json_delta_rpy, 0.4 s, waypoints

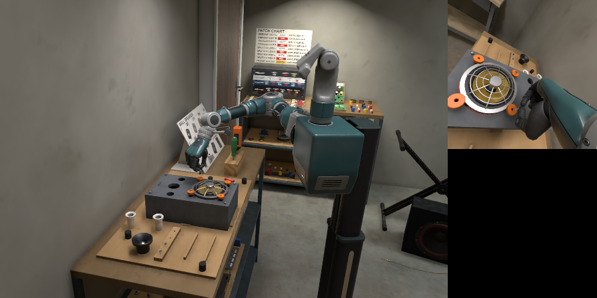R 442 -292 174, 0 0 -100, 62 78 0, 0, tips 17 35 106, 19 54 107, 7 43 71, -10 40 63, -22 39 57. Base. Camera 469 1100 836, -9 -92 -37, -100 8 2

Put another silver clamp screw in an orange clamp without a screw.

{"arm": {"position": {"x": -0.9, "y": 0.2, "z": -6.3}, "rotation": {"roll": -0.1, "pitch": 0.2, "yaw": 0.1}, "thumb": {"thumb_x": 0.0, "thumb_y": 0.6, "thumb_z": -0.6}, "index": {"index_x": -0.3, "index_y": -1.2, "index_z": -0.8}, "middle": {"middle_x": -0.1, "middle_y": -0.1, "middle_z": 0.3}, "ring": {"ring_x": 0.0, "ring_y": 0.1, "ring_z": -0.2}, "little": {"little_x": 0.2, "little_y": 0.0, "little_z": 0.4}}, "base": {"forward": 0.0, "left": 0.1, "turn_left": 0.0}}
